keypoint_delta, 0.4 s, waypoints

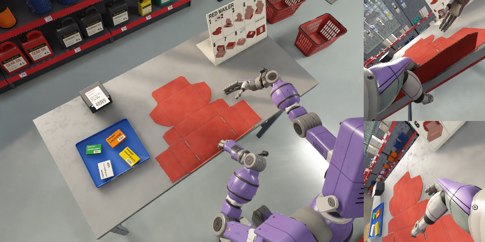R 325 1157 725, -78 26 -57, -33 60 73, 96, tips 15 -13 123, 21 106 124, 4 106 125, -12 107 121. L 300 1205 422, -6 99 9, 58 10 -81, 53, tips 15 -13 125, 21 -81 126, 4 -81 125, -12 -81 121. Base. Camera 1235, 5 90 43, 100 -6 0

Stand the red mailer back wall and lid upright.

R500500500t500500500i500500500m500500500r500500500 L515500477498500502503501495t500500500i500501499m500501500r500501500 B500500500
